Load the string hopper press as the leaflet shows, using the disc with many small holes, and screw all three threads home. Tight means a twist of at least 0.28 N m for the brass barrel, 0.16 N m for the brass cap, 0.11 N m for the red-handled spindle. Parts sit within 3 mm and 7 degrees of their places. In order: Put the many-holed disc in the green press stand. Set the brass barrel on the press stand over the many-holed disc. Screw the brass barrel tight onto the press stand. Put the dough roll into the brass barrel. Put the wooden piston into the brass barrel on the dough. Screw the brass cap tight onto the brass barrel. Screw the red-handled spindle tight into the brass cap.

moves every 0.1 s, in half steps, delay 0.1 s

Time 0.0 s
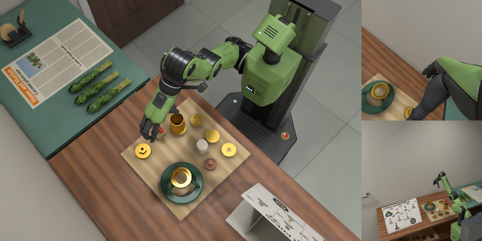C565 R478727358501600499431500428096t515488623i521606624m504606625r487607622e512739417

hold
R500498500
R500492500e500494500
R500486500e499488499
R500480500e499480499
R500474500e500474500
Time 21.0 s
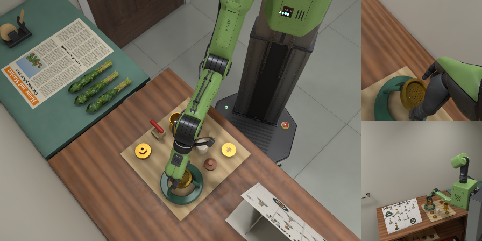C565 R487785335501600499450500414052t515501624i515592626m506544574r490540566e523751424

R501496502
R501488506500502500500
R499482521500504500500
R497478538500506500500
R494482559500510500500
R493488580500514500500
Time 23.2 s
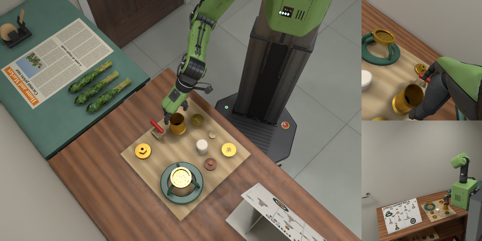C565 R484780393501600499420500440052t515501624i515592626m506544574r490540566e513751479

R502528499500494500500
R500532500500494500500
R500530500500494500500
R501524502500496500500
R501518502
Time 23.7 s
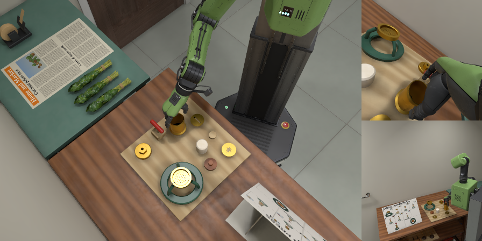C565 R484787392501600499423500437052t515501624i515592626m506544574r490540566e515752480

R502512499500498500500
hold
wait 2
Rt500505500i500496500
hold
R500500500i500496500
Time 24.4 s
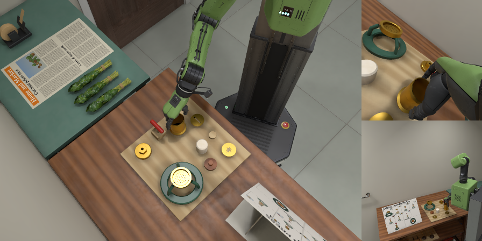C565 R484790393501600499424500435050t515502624i515591626m506544574r490540566e516752481

Rt500504500i500496500
Rt500504500i500496500
Rt500504500i500496500
Rt500504500i500496500
Rt500504500i500496500
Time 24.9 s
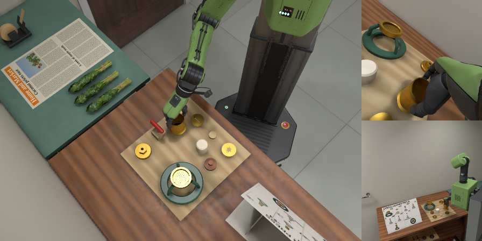C565 R484790393501600499424500435039t515509624i515584626m506544574r490540566e516752481

Ri500495500
Rt500503500i500495500
Rt501505500i501494500
Rt501513498i501486498m500500497r500500497
Rt501520497i502480497
Rm500500497r500500497
Rt501522497i502478496m500500497r500500497
R501492497m500500497
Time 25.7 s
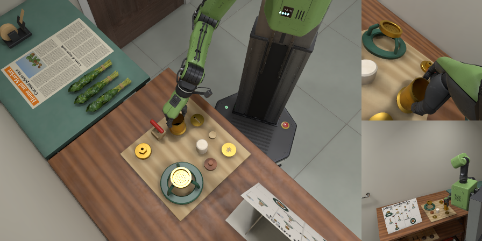C565 R484790393501600499424500435034t515513624i515580625m506544571r490540563e516752481

R502480495500502500500m500500497r500500497
R502466481
R503456467m500500497r500501497
R506450450500496500500
R506448432500492500500m500500497
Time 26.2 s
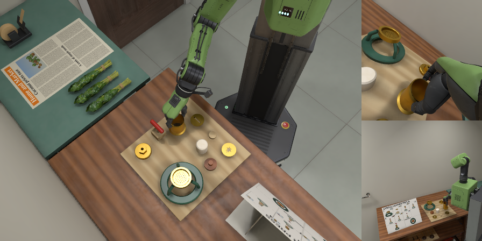C565 R484785389501600499423500436033t515513625i515579625m506544567r490540558e515753476

R505448417500488500500m500501498r500501499
R507450411500486500500
R508450410500484500500
R508450410500482500500m500501499r500501499
R507452409498482501500
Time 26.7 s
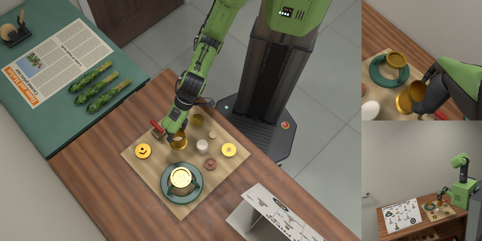C565 R485772368501600499430500428034t515513625i515579625m506545563r490542557e518756451

R508460406498482501500
R509470408500482500500
R507480413500482500500
R507492425498484501500
R507508443498488501500
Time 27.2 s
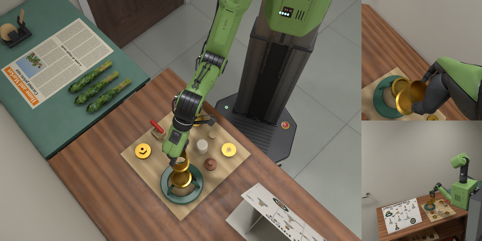C565 R487763344501600500444501417034t515513625i515579625m506546563r490543556e519751426

R505516466
R503516483497498499500
R501508493498498501500
R502506499
R502506499500500500500
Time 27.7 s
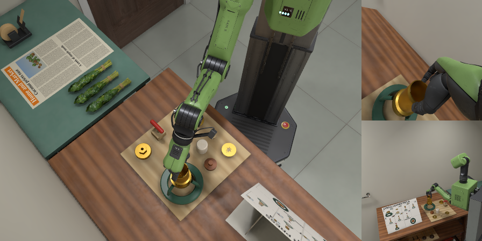C565 R488766335501600499449500414034t514514624i515579625m506546563r490543556e521748419

hold
hold
R500504500
R497504495
R496506493
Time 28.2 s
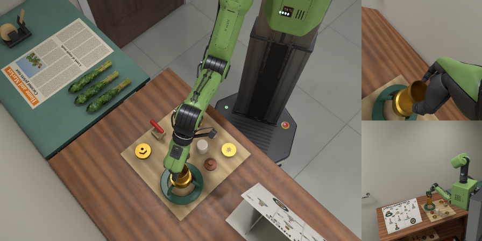C565 R488766334501600499449500414034t513514624i515579625m506546563r490543556e521748419

R498510496
R500512500
R498496496t505524497i502482497
hold
hold
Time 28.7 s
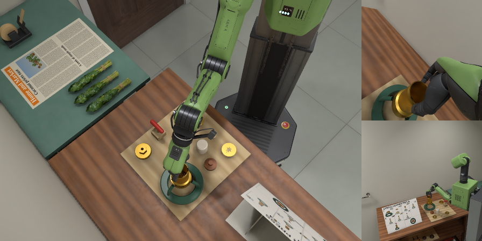C565 R487767334501600499449500414036t513510625i515576625m506546563r490543556e520748419

hold
hold
hold
R501502502t502514499i501491499
R504500507t500501500i500499500
R505484511t500498500i500501500
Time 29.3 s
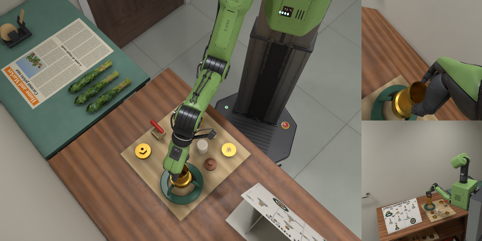C565 R487767334501600499449500414036t514510625i515576625m506546563r490543556e521748419

R507468514t500496500i500501500
R515470533t500495500i500501500
R523488549t500493500i500508500m500499502r500499502
R518514545t501492500i500513500m500499505r500499505
R503528528500502500500t501496500m500500506r500497506
